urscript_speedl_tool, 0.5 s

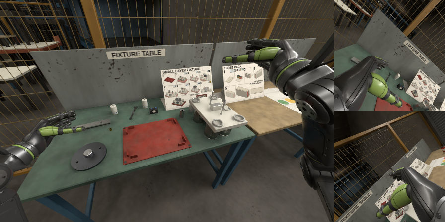R 204 66 369, -60 9 80, 76 -24 60, 96, tips 15 -12 123, 21 106 124, 4 106 125, -13 107 122, -28 104 102. L -331 290 331, 69 18 70, 71 3 -71, 96, tips 15 12 123, 21 -106 124, 4 -106 125, -13 -107 122, -28 -104 102. Base. Camera 554, 0 60 80, 100 0 0

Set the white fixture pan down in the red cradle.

speedl(in_tool([0.042, 0.011, -0.003, 0.00, 0.00, 0.00]), a=5) # right
rq_move(0) # right
set_thumb([0.000, 0.000, 0.000]) # right
set_index([0.000, 0.000, 0.000]) # right
set_middle([0.000, 0.000, 0.000]) # right
set_ring([0.000, 0.000, 0.000]) # right
set_little([0.000, 0.000, 0.000]) # right
speedl(in_tool([0.045, -0.003, -0.007, 0.00, 0.00, 0.00]), a=5) # left
rq_move(0) # left
set_thumb([0.000, 0.000, 0.000]) # left
set_index([0.000, 0.000, 0.000]) # left
set_middle([0.000, 0.000, 0.000]) # left
set_ring([0.000, 0.000, 0.000]) # left
set_little([0.000, 0.000, 0.000]) # left
set_base([0.000, 0.000, 0.000])
